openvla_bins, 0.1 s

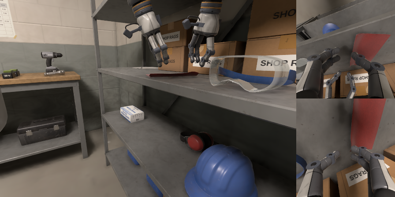R 183 -139 529, -4 85 53, -27 -52 81, 26, tips 0 -22 145, 12 21 146, -12 21 146. L 42 -132 503, 36 85 38, -19 -33 92, 26, tips 0 22 146, 12 -21 146, -12 -21 146. Camera 1018, -1 -97 -26

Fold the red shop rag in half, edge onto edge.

128 128 128 128 128 128 53 128 128 128 128 128 128 128 128 128 128 128 128 129 128 128 53 128 128 128 128 128 128 128 128 128
